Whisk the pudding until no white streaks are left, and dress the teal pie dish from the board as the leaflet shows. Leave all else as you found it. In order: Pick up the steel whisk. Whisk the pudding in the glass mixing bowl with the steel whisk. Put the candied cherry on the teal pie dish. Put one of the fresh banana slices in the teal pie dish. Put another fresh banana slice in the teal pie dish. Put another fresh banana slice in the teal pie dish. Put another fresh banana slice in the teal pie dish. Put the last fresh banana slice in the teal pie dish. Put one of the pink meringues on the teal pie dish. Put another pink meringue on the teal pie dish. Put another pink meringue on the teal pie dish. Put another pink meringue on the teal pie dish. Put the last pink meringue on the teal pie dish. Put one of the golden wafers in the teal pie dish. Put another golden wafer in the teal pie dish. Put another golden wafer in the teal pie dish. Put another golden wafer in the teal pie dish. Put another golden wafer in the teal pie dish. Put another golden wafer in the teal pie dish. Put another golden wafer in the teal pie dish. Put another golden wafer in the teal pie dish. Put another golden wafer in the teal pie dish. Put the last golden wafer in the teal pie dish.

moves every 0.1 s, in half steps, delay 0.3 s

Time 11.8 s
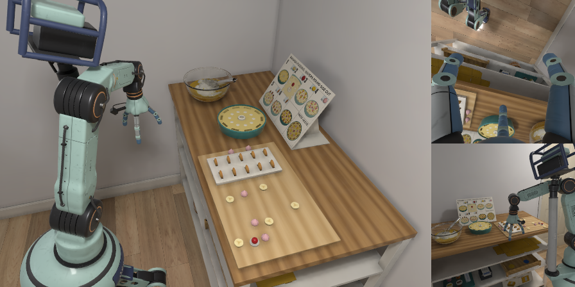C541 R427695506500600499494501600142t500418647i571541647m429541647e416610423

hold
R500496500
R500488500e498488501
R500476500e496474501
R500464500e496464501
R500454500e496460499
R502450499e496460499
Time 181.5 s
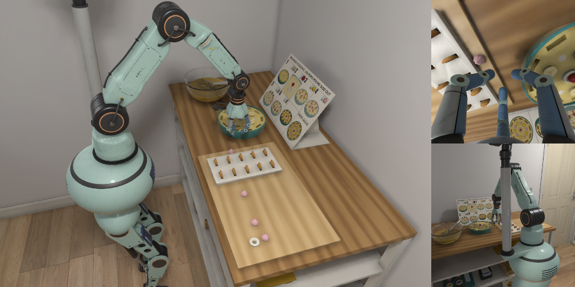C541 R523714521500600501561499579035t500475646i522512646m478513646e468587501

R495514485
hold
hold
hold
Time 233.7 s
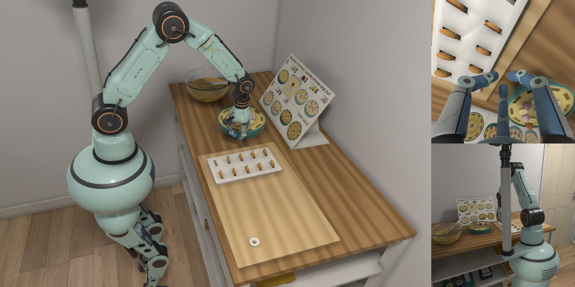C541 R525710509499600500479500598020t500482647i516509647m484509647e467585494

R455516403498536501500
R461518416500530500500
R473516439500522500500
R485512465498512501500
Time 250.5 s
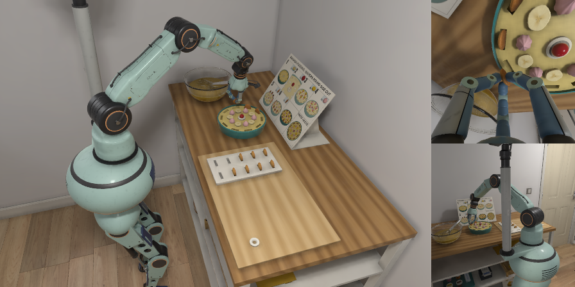C541 R528711588494597524427512433008t500488646i512507647m490505646e473607526

R502506499
R499508498
R499510498
R499512498
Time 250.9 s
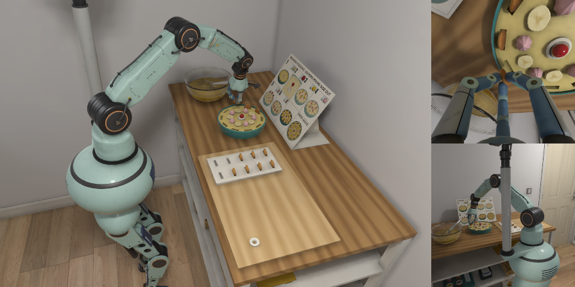C541 R528712588494597525427513433009t500488646i511507647m490505646e473607526

R499512498
R499512498
R499512498
R499510498
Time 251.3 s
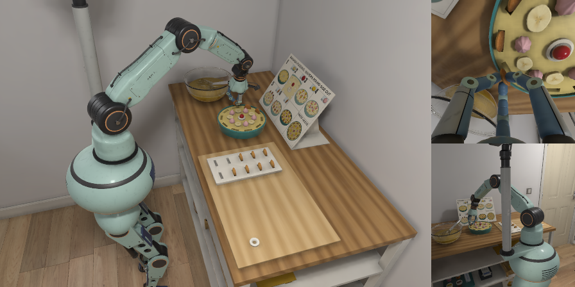C541 R528714587494597525427513433009t500488646i511506647m490505646e473608526

R499510498
R500512500
R500512500
R500510500
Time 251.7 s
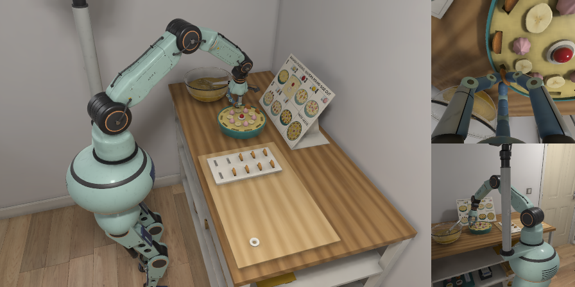C541 R528716587494597525427513433009t500488646i511506647m490505646e474608526

R500512500
R500512500
R500512500
R500500500
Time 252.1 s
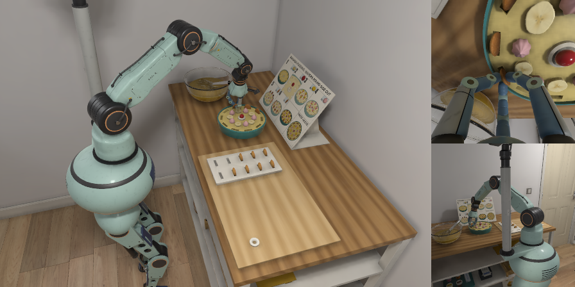C541 R528719587494597525427513433009t500488646i511506647m490505646e475610527

Rt500503498m504501499
hold
hold
hold
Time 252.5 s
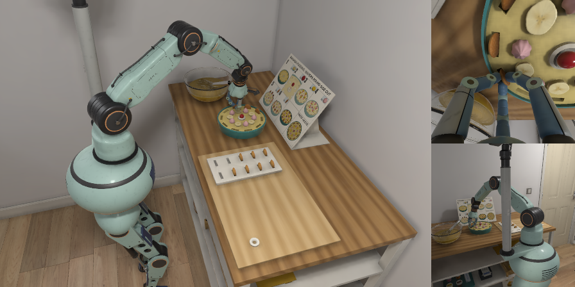C541 R528720587494597525427513433009t500487646i511506647m490505646e475610527

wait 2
Rt500501499i496498498m502500499
Rt500499500i501500500m499500500
Rt500498500i502501500m498501500
hold
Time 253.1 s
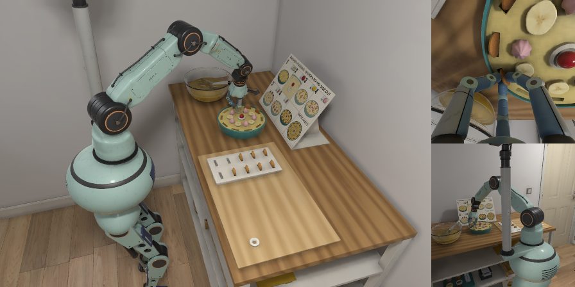C541 R528720587494597525427513433008t500488646i511506647m490505646e475610527

R500496500
R500488500
R500474494499498498500t500501500
R500462485499496498500t500500501m499501500
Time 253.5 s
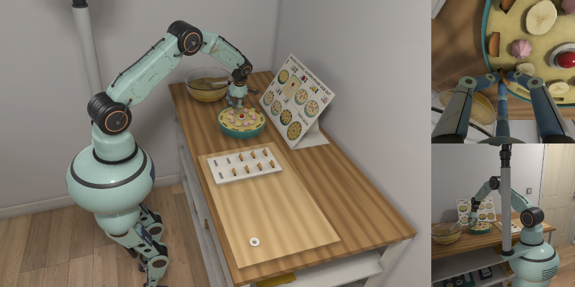C541 R528720587494597525427513433012t500486646i513507647m488505646e475610527

R497456463499486496500
R493460435496474493500t500499501
R489470411495466491500t500499500m500501500
R488484395495460491500
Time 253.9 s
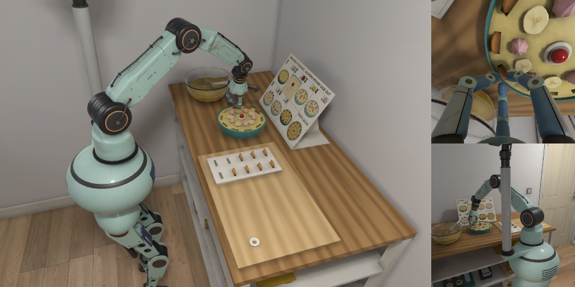C541 R528714585495597524428513432013t500486646i513507647m488506646e473607525

R489492388495456489500
R488498386493454490500
R488502386493454492500
R488504386491454492500
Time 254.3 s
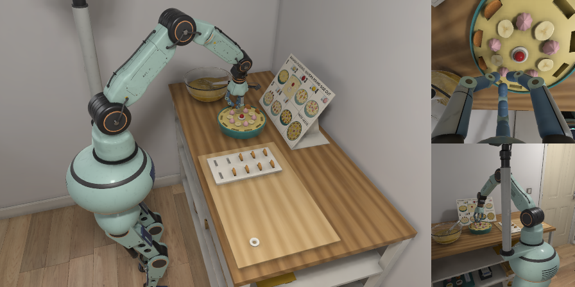C541 R526708567496598521448516416014t500485646i513507647m487507646e470596516

R487504385491454492500
R487506385491454492500
R488508386491454492500
R488508386492454494500
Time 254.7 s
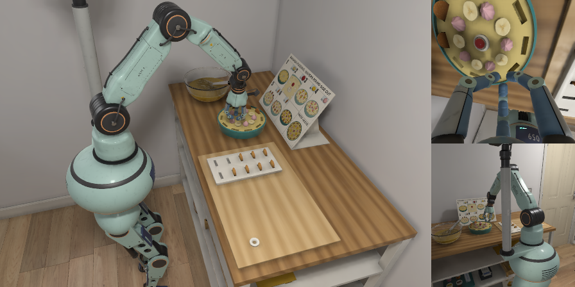C541 R524708542497599516481515403014t500485646i513507647m487507646e467588505

R488508386492454494500
R488510386492454494500
R488510386492456496500
R488512386491454497500
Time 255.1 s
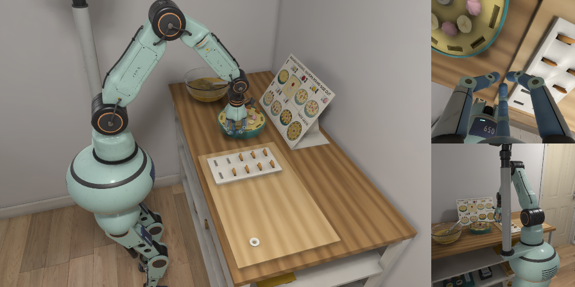C541 R521709517498599510516510402014t500485646i513507647m487507646e465584494

R489516390491456497500
R489518397491458497500
R491518417493466498500
R496516445494478500500
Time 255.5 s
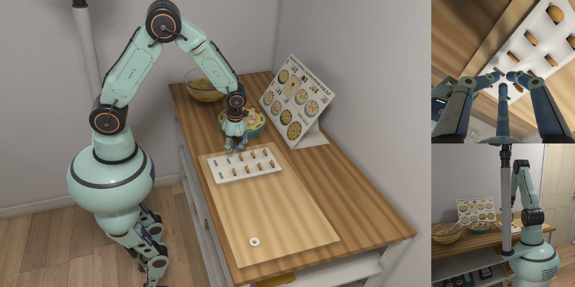C541 R519712491499600505549505413014t500485646i513507647m487507646e464582485

R497510471496488501500
R499504490
hold
hold
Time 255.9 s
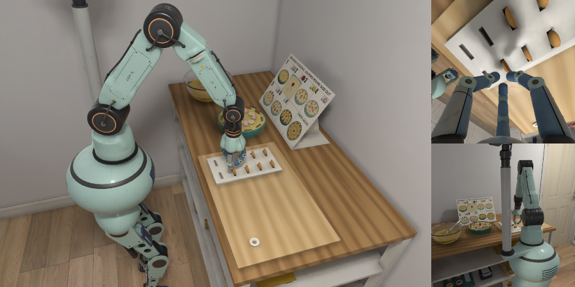C541 R517715473500600501569500428014t500485646i513507647m487507646e466583477

R501500502t500499500i501501499m499501500
R505508509t500493500i506504499m494504500
R507520515
R507532515
